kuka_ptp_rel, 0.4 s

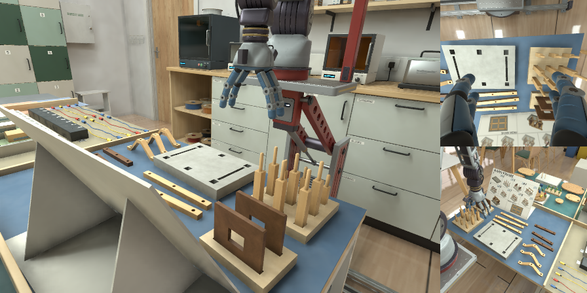R joints -16 27 137 0 16 -74, 573 104 220, 0 0 -100, 0 100 0, 126, tips 18 -74 147, 18 74 147, -18 74 147, -18 -74 147. Torso joints 520. Base. Camera 1093 470 356, -70 -62 -36, -67 74 3

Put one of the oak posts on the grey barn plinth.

PTP_REL {A1 -2.68, A2 1.41, A3 -1.11, A4 0.00, A5 -0.29, A6 2.68}
GRIP(121.5)
SET_thumb({thumb_x 0.0, thumb_y 6.6, thumb_z 0.0})
SET_index({index_x 0.0, index_y -6.5, index_z 0.0})
SET_middle({middle_x 0.0, middle_y -6.5, middle_z 0.0})
SET_ring({ring_x 0.0, ring_y 6.5, ring_z 0.0})
